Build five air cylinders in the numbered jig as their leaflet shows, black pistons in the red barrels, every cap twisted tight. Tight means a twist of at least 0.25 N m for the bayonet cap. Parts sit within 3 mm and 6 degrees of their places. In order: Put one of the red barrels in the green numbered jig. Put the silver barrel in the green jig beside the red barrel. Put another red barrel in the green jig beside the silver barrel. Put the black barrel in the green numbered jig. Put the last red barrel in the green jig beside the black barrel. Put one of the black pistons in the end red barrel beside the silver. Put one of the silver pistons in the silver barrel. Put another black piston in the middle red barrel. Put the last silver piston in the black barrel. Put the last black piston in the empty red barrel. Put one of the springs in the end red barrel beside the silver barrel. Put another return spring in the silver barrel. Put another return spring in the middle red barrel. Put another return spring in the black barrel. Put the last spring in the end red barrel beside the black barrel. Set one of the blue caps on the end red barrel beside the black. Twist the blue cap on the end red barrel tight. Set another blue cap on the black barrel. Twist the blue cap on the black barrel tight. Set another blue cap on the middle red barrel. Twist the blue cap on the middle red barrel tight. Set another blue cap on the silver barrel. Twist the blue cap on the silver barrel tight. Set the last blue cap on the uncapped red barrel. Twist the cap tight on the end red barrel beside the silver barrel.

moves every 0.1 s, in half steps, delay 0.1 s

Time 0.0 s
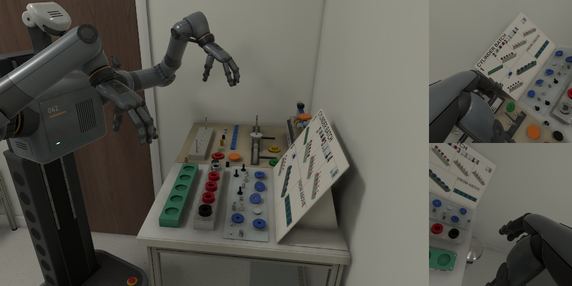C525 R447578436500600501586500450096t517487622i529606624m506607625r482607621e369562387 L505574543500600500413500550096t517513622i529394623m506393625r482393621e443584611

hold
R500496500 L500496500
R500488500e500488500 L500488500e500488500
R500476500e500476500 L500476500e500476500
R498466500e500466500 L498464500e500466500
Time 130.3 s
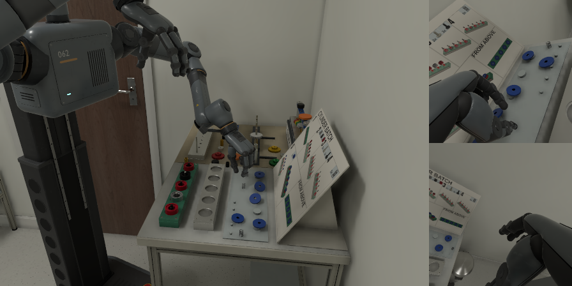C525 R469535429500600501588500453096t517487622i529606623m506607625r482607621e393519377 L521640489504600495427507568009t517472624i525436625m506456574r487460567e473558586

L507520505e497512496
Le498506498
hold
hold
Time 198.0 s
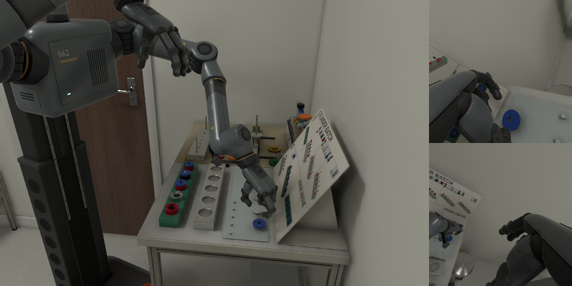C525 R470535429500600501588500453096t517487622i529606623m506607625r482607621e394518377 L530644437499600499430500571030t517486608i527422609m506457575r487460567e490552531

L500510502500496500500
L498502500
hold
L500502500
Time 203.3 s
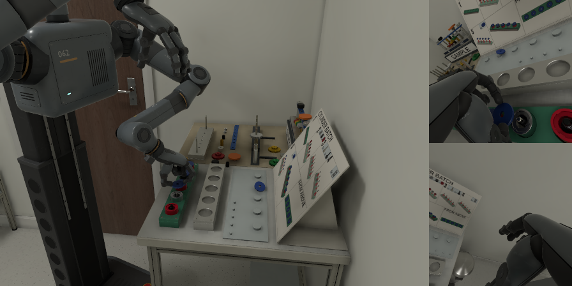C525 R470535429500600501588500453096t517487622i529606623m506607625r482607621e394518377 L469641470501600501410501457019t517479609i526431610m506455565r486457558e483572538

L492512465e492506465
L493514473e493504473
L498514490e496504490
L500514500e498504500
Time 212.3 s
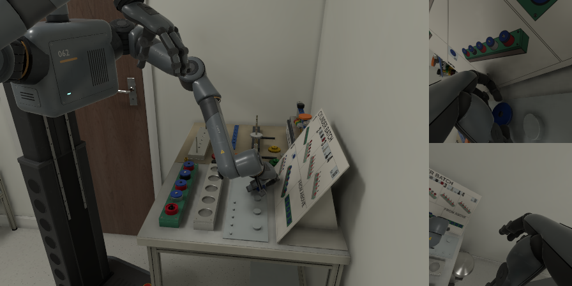C525 R470535429500600501588500453096t517487622i529606623m506607625r482607621e394518377 L539654488480587546414507449024t518482607i526427609m506457574r487460567e481560511

L498500502500500502500i500505500
L500498500t500502500i500505500
L503490495t500499499i500503499
L503480491t500490498i499509496m500500498r500500498
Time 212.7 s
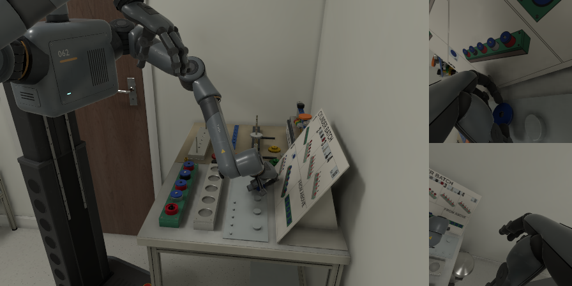C525 R470535429500600501588500453096t517487622i529606623m506607625r482607621e394518377 L539654488479586546414507449020t518480608i526431609m506457574r487460567e481559511

L503462493t501482495i499514493m500500497r500500497
L499444496t502480494i499517491m500500497
L489428496495498497500t503478492i498519490m500500497r500500497
L474426490489496494500m500500497r500500497e533418539
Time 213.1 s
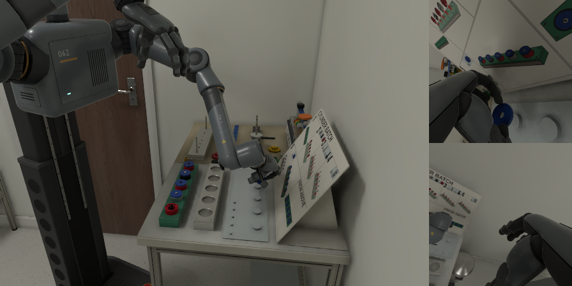C525 R470535429500600501588501453096t517487622i529606623m506607625r482607621e394518377 L539644486480587546414507449019t516480608i526431609m506457571r487460564e485553513

L446448479487496494500m500500497r500500497
L417474467487496494500m500500497r500500497
L404490464486496492500
L404496460486494492500m500500497r500499497
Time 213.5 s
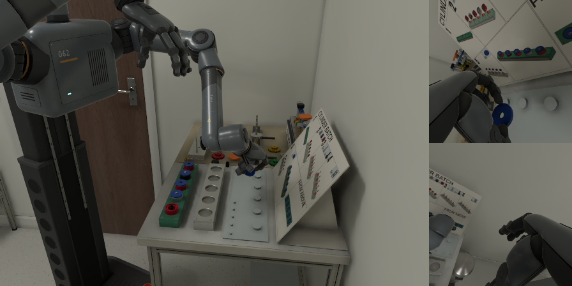C525 R470535429500600501588500453096t517487622i529606623m506607625r482607621e394519377 L526635480484592536416506446019t515479609i526431609m506456567r487460560e490539520

L404500460485494493500e499492492
L404500462485494493500e496490489
L404500464485496494500t505478492m500499498r500499499
L404500462487496494500
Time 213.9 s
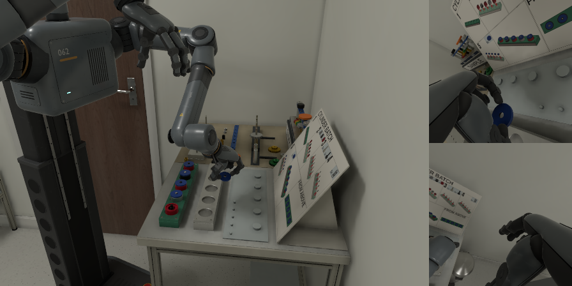C525 R470535429500600501588501453096t517487622i529606623m506607625r482607621e394518376 L508635472488596525418505442019t515479609i526431609m506456565r487459557e490536520

L404500462486494492500
L404500462485494493500
L406498461485496493500e486512464
L408500463486496492500
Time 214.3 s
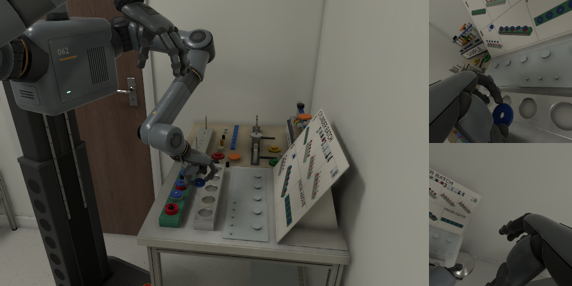C525 R470535429500600501588500453096t517487622i529606623m506607625r482607621e394518376 L484635462494599512421503438020t516480609i526431609m506455564r487458557e488539515

L419506467489498494500e484552480
L432512473489498496500e485612519
L455522483489496496500e479624532
L477530494493496497500e475590522
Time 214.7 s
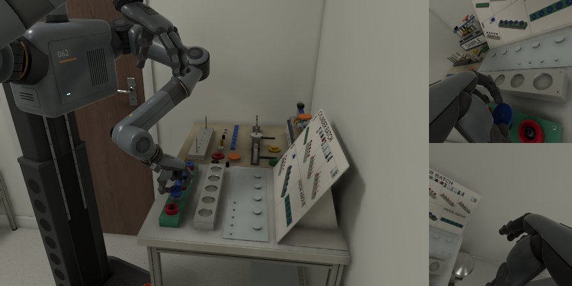C525 R469535429500600501588500453096t517487622i529606623m506607625r482607621e394518377 L467636455498600503423501437020t516479609i526431609m506455564r487458557e485551512

L489524498496498499500e484548511
L496510499498500498500
hold
Lt505478491i498519491r500499499
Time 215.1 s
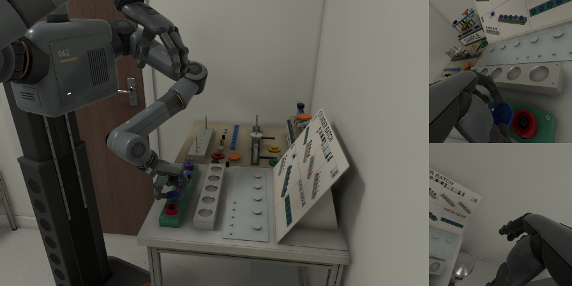C525 R470535429500600501588500453096t517487622i529606623m506607625r482607621e394518377 L465640454500600501424500436020t516480609i526431609m506455564r487458557e481564515

L500500500
L501506484496500501500
L501514461492500501500
L501516467
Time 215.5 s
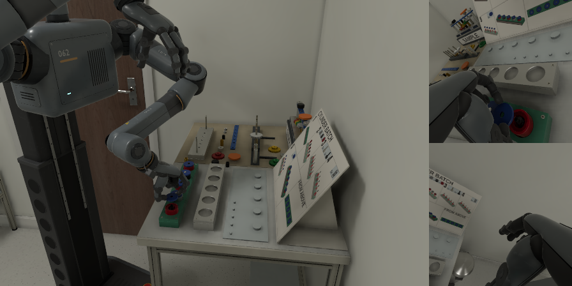C525 R470535429500600501588500453096t517487622i529606623m506607625r482607621e394518377 L465641453500600499423499436020t517479609i526431609m506455564r486457556e481564514

L500514486
L502512498
L500512502
L500512502
